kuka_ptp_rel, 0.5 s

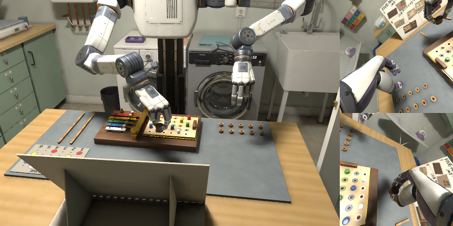R joints 47 12 -51 81 49 -67 -10, 589 38 988, 0 0 -100, 54 84 1, 20, tips 15 30 124, 24 64 125, 6 65 125, -10 43 56, -22 42 51. L joints 87 78 -113 129 35 -53 71, 452 303 1023, 0 0 -100, -100 3 0, 24, tips 15 -28 124, 24 -67 126, 6 -66 126, -10 -40 66, -21 -39 60. Torso joints 841. Base. Camera 1418 181 1490, -87 -11 -48, -12 99 -2

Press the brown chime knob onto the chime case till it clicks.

R: PTP_REL {A1 -8.06, A2 11.41, A3 1.79, A4 18.37, A5 -0.20, A6 -2.40, A7 4.50}
R: GRIP(5.1)
